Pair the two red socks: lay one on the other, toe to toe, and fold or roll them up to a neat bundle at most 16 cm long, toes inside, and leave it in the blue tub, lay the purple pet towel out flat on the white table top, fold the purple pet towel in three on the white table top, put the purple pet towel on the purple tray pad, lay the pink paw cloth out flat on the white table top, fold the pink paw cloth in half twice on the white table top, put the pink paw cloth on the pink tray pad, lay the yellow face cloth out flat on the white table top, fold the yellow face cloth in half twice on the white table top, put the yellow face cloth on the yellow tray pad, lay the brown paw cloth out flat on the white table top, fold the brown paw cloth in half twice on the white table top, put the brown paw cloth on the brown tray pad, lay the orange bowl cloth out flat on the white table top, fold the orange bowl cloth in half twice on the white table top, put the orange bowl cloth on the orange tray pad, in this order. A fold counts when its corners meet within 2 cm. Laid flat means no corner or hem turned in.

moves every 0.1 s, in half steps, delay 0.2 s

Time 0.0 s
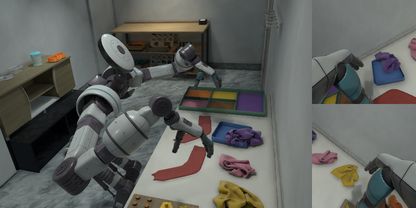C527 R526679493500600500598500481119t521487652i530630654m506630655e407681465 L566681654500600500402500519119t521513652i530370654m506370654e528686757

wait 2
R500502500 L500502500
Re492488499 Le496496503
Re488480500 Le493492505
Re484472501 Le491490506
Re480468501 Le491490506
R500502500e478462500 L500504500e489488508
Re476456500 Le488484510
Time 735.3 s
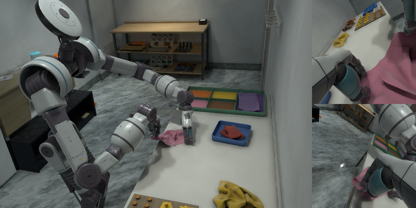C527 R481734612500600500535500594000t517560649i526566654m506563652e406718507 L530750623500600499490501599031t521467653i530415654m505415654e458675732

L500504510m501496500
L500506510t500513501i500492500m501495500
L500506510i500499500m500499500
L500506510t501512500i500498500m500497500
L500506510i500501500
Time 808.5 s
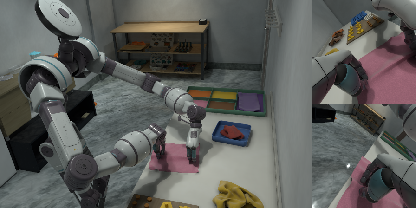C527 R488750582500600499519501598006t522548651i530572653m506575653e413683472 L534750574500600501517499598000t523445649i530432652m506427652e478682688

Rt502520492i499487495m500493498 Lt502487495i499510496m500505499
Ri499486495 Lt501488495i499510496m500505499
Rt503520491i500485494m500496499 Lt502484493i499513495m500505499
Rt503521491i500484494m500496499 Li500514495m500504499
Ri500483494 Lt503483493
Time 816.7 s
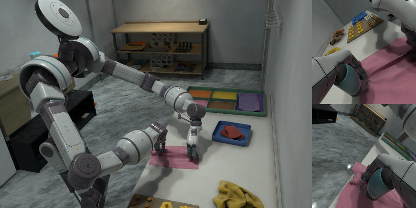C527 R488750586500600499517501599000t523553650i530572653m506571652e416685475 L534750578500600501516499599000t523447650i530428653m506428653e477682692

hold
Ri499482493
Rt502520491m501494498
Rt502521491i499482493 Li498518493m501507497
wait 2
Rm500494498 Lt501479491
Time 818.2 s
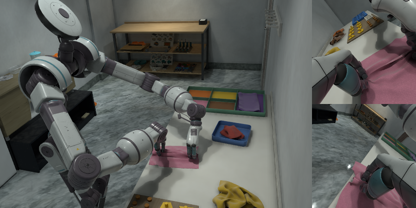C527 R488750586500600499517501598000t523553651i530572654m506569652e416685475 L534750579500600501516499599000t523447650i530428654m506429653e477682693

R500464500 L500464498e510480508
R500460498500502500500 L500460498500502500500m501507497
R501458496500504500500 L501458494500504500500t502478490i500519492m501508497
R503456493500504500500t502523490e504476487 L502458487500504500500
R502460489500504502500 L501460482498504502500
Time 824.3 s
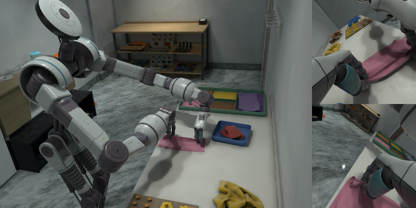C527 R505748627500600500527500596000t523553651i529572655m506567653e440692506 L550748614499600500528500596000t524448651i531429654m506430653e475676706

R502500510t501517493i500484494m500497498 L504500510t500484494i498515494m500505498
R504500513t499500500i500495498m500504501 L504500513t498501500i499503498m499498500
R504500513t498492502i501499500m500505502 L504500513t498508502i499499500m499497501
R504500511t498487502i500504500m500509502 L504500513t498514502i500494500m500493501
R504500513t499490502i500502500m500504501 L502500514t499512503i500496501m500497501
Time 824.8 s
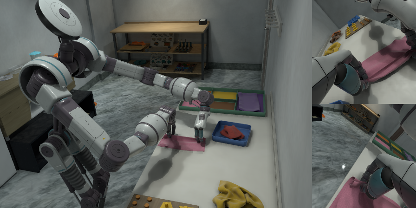C527 R505748629500600500527500596000t522551652i530571654m506570653e441692508 L550748616499600500528500596000t522450651i530429654m506429654e475676707

R505500515t500492501i500505500m500504500 L502498514t499508501i500494500m500495500
R503498520t500494500i500506500m500505500 L503498518t500506500i500494500m500494500
R506498521t500492500i500509500m500509500 L506498521t500508500i500491500m500491500
R506498523t500490500i500510500m500511500 L506498523t500510500i500490500m500490500
R508496525t500491500i500509500m500509500 L508496523
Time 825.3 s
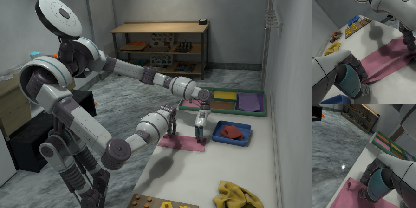C527 R506747634500600500527500596022t521537653i530579654m506579654e443692512 L551747621499600500528500596025t521464653i530419654m506419654e474676709

R508494525 L508494523i500496500m500496500
R508490523 L508490523
R506482521 L506484521m500499500e500484514
R505470515 L505472517
R502464512 L504464511
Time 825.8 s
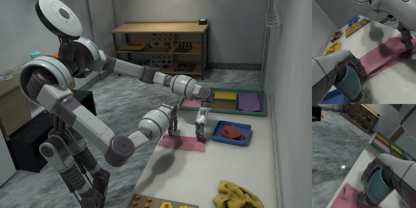C527 R508746639500600500527500596039t521528653i530588655m506588654e445692517 L553746626499600500528500596039t521472653i530412654m506412654e474675711

R499476506 L501476506
L500492502
L500500500
hold
hold
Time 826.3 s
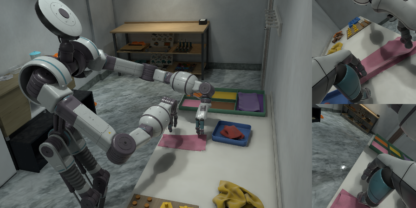C527 R508740641500600500527500596040t521528653i530588655m506588654e447690518 L554740628499600500528500596040t521472653i530412654m506412654e474672713

hold
R499488492 L496490501500494500500
R495476483 L494480501500488500500
R493466469 L490470504500480498500
R489464459 L486470502500474500500
R489472451500504500500 L484474503500470500500
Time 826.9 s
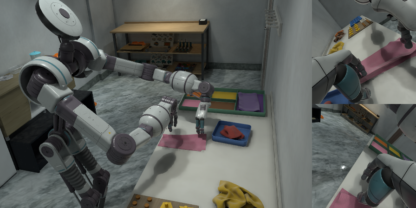C527 R508737639500600500527500596040t521528653i530588655m506588654e447689514 L553737629500600500522500598040t521472653i530412654m506412654e472671717

R488484443500510502500e480488447 L484480501500470500500
R487492439500512502500 L484486501498468500500
R487490437500512500500 L484486501498468500500e475488541
R485492436498510500500 L484488499500468498500
R486492431498510500500 L484488499500468498500
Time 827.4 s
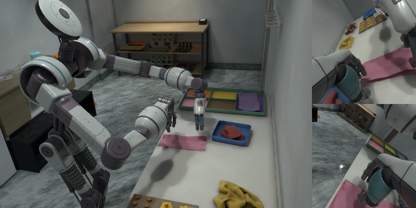C527 R505731625500600501534499594040t521528653i530588655m506588654e441686501 L549732629499600500494500600040t521472653i530412654m506412654e466669728

R484496430500512502500 L481492497498468500500
R483496428500512502500 L483490497498470500500
R485496425500512500500 L483492495500470500500
R484496422498512500500 L483494493500468500500
R482500420498510502500 L483494493500468500500
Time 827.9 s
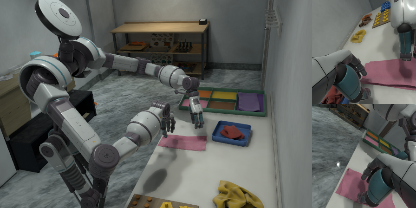C527 R501730607500600500543500590040t521528653i530588655m506588654e429684485 L545729629500600500466500594040t521472653i530412654m506412654e461666736

R482498420500510502500 L484494493500468498500
R483500416500512500500 L484496489500468498500
R485498413500512500500e443474441 L484498489500470500500e493502507
R485500413500512500500 L484498489500470500500
R486500419500510500500 L486496490500472500500
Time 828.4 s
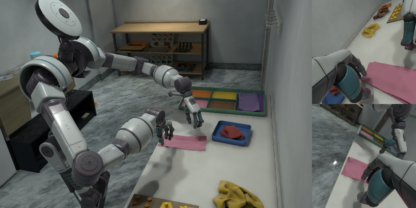C527 R496729585501600500553500585040t521528653i530588655m506588654e414680470 L540728626500600500440500580040t521472653i530412654m506412654e458667739

R487502435498508502500 L488500490500478500500
R492498453 L493500493500484500500
R496500474500502500500 L495502497
R500502490500502500500
hold
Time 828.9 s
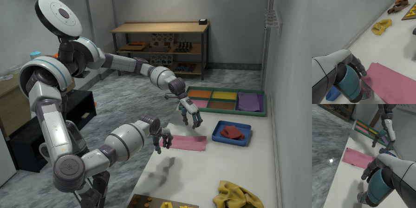C527 R493729568500600500558500581040t521528653i530588655m506588654e404675461 L537727624499600500425500566040t521472653i530412654m506412654e457669739

R500500500
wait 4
R500500500
hold
hold
L508500486500498498500
L519502472499496496500t500499500m500501500
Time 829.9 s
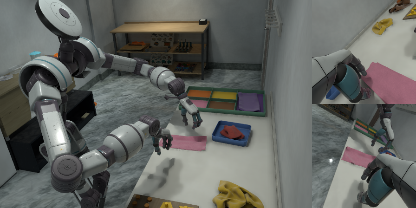C527 R493729567500600500559500581040t521528653i530588655m506588654e404675461 L537727624500600500425500566040t521472653i530412654m506412654e457669739

L529504458497496494500
L536504449495494493500i500501500
L539506442494492491500t501497500
L539510442494492491500t501493499i500504500m500502500
L535514445494492491500t500499500i500499500m501500500
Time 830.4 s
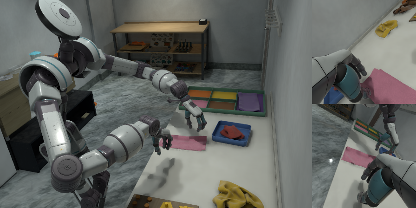C527 R493729567500600500559500581040t521528653i530588655m506588654e404675461 L545728613504600497422506562038t521471653i530413654m506412654e462675729

L531516448494492491500t500497500i500502500m500502500e514526455
L529520454494492489500t500502500i500500501
L528520461494492489500t500501500i500501500
L522524466494492491500i500501500m500501500
L521524470494492489500t500500501m500501500
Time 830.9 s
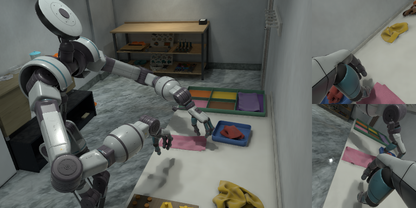C527 R493729567500600500559500581040t521528653i530588655m506588654e404675461 L554733600512599492419515556033t522468653i530415655m506415654e465682717

L516526475494492489500t500498500i500503500
L511530482494492491500t500499500i500501500m500501500
L506528489494492491500i500501500m500501500
L503532493494492491500m500501500
L500536498495496493500
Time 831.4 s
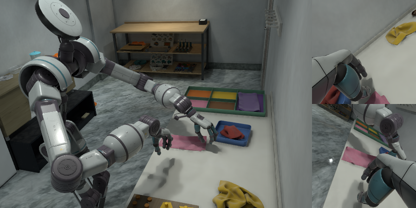C527 R493729567500600500559500581040t521528653i530588655m506588654e404675461 L558739594520597488416524549031t522467653i530417655m506416654e463690710

L500538500
L500534502
L500528500e497506496
L500516500
L500506500
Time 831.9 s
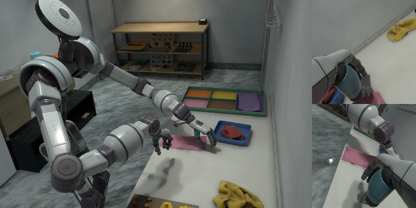C527 R493729567500600500559500581040t521528653i530588655m506588654e404675461 L558748593524596486416527547030t522467653i530417655m506416654e459695709

hold
hold
L498506500
L496506499
L494506499t500502501
L491504497t500503501
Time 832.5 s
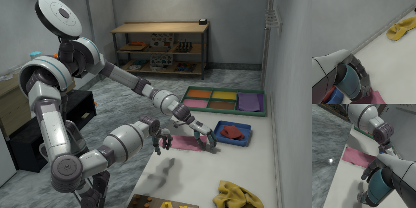C527 R493729567500600500559500581040t521528653i530588655m506588654e404675461 L558748593524596486416527547028t521465653i530417655m506416654e459695709

L489504498t501504501
L489504498t501505501
L487504498t501506501
L487504498
L487504498t501506501
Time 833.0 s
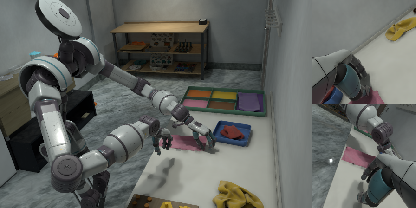C527 R493729567500600500559500581040t521528653i530588655m506588654e404675461 L556748593524596486416527547028t521465653i530417655m506416654e458696710

L489506498
L492506499
L492506499t501506501
hold
hold
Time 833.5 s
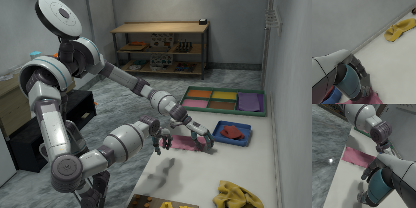C527 R493729567500600500559500581040t521528653i530588655m506588654e404675461 L553748592524596486416527547029t521466653i530417655m506416654e457697710

Lt502506501
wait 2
L502506500t502506501
L504506499
L508506499t501506501
L510506500
L514508500
L516508499t500502501
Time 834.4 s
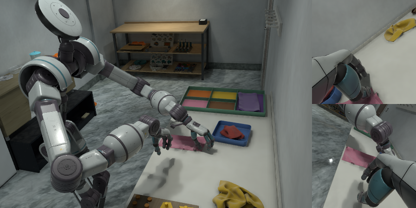C527 R493729567500600500559500581040t521528653i530588655m506588654e404675461 L554747592523596486416527547033t522470653i530417655m506416654e458696709

L516508499t499501501
L514510500t499500500
L514510500t498499500
L514510500t498499500
L512508500t498499500
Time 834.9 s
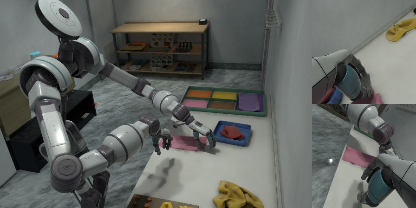C527 R493729567500600500559500581040t521528653i530588655m506588654e404675461 L558747592523596486416527547033t523470654i530417655m506416654e460696708

L508508501t498499500
hold
Lt498500500
L502506500
hold
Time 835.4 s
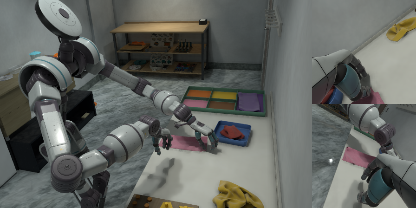C527 R493729567500600500559500581040t521528653i530588655m506588654e404675461 L560748591523596486416527547030t521467653i530417655m506416654e460695707

R502502498
R511502494 L502502502
R524504488502500498500 L502500502
R537506481504500497500 L502494502t500502500
R545510476504500497500 L500488500
R552512475506500497500 L500484500t500501500
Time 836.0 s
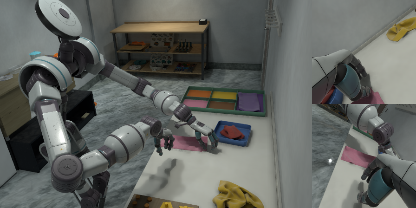C527 R496729566501600501559499581040t521528653i530588655m506588654e404675461 L560747592523596486416527547030t521467653i530417655m506416654e460695707

R556514474506500497500e516498507 L500482500t501499500
R559514476505500495500 L500480500
R559512479505500495500 L500480500
R560514483505500495500 L498482502502500502500e511484506
R562512485503500495500 L497480505503500504500
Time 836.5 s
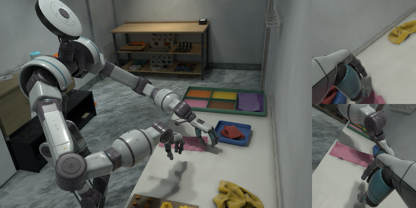C527 R512733559504600506558493581040t521528653i530588655m506588654e408675464 L560742592524596486416527547031t521467653i530417655m506416654e461694708

R560514485503500495500 L494476513503502508500
R560516485504500497500 L488480526506502509500
R561516489504500497500 L483478540506502511500
R561514491503500495500 L476476549506502511500
R561514491503500495500 L472474562506502509500
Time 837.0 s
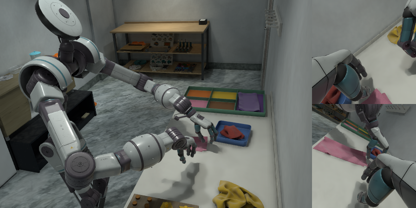C527 R529736555506599510558488581040t521528653i530588655m506588654e416678470 L557737597518598490415521549030t521467653i530417655m506416654e463688713

R563514491503500495500e538506530 L467476567506502509500
R560514494504498497500 L467478569506502511500
R554514497504498497500 L471480566504502511500
R544512498 L475484557503502508500
R533510500 L479488542503502506500e488470539
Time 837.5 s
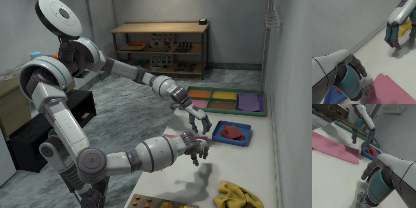C527 R545740554508599514556484581040t521528653i530588655m506588654e426681479 L549730614510599494415512551030t521467653i530417655m506416654e459679728

R516504501499502496500 L488492522
L497496509
R500502498 L500502500500500502500
hold
hold
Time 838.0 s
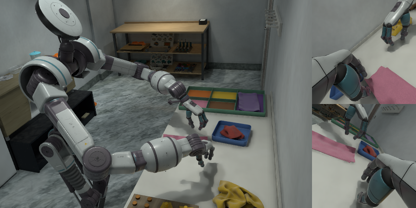C527 R549741554510598514557483580040t521528653i530588655m506588654e428681481 L546729620508600496415509552030t521467653i530417655m506416654e458675733

L500500500
hold
R500500502
hold
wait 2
R498498498 L483500497500498500500t500501500
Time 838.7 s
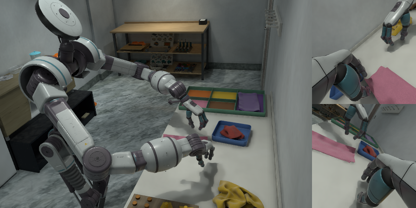C527 R549741554510598514557483580040t521528653i530588655m506588654e428681482 L546729620507600496415509552030t521467653i530417655m506416654e458675733

R497496496 L464502494500494502500t500502500i500499500m500499500
R493496495 L445504489500492502500
R491494495 L433504487501490504500
R487496494 L426506484503488504500t500502500i500498500m500498500
R483494493 L426508484503488504500t500501500
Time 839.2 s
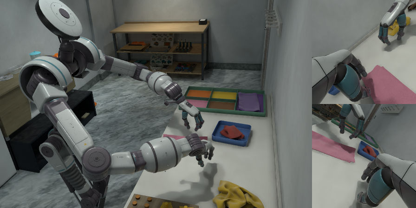C527 R548740553510598514557483581040t521528653i530588655m506588654e427681480 L536729618506600496412507547033t521469653i530416655m506416654e455678734

R475496494 L428510484503488504500t500502500i500497500m500497500
R471496495 L430512484503488504500t500501500i500499500m500499500e489518496
R468498493 L436514485503488506500t500503500i500497500m500497500
R467498496 L440516484503488506500t500501500i500499500m500499500
R465498496 L449518485503488504500t500503500i500497500m500497500
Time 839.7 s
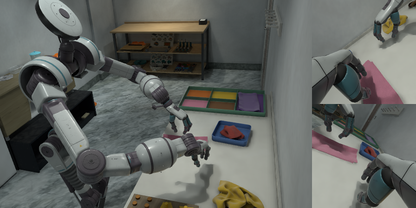C527 R542739552511598514557483580040t521528653i530588655m506588654e422681476 L517732614504600498407504537038t521471653i530413655m506413654e451683734

R463498496 L453520488503488504500t501501500i500499500m500499500
R459498495e471492475 L457524489503492504500t501503500i500498500m500498500
R453500496 L461528488503494504500
R442500496 L468540489
R433500498 L472550491
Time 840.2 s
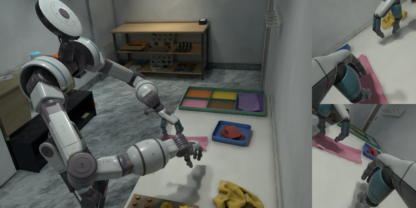C527 R531739550511598514557483580040t521528653i530588655m506588654e413679469 L505737611500600500404501528044t522474653i530410655m506410654e448690730

R433500500 L479550494500500500500e485516497
R440502504 L487540496
R452506506 L496528499
R467510506 L498520498
R483506505 L502508500
